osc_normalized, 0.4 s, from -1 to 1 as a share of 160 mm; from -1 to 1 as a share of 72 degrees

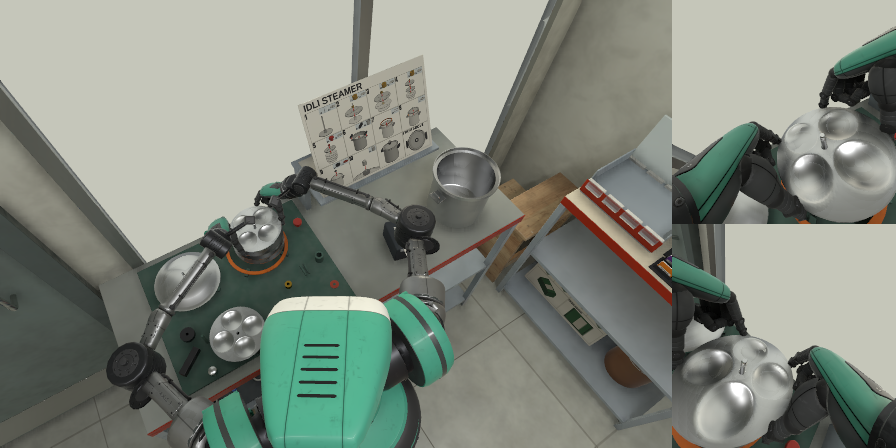R 645 -118 126, -8 24 -97, 93 37 1, 63, tips 12 -7 124, 15 98 125, 6 44 73, -10 40 64, -21 39 58. L 616 10 126, 2 -26 -97, -100 -2 -2, 65, tips 12 8 124, 14 -100 125, 6 -43 73, -10 -41 65, -22 -39 58. Base. Camera -116 91 1252, 46 -28 -84, -52 -86 0

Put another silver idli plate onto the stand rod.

[0.024, -0.053, -0.021, 0.000, 0.000, 0.000, -0.24, 0.000, 0.000, 0.000, 0.000, 0.000, 0.000, 0.000, 0.000, 0.000, 0.000, 0.000, 0.000, 0.000, 0.000, 0.000, -0.006, 0.055, -0.022, 0.000, 0.000, 0.000, -0.23, 0.000, 0.000, 0.000, 0.000, 0.000, 0.000, -0.003, 0.000, -0.007, 0.000, 0.000, -0.006, 0.000, 0.000, 0.000, 0.000, 0.000, 0.000]
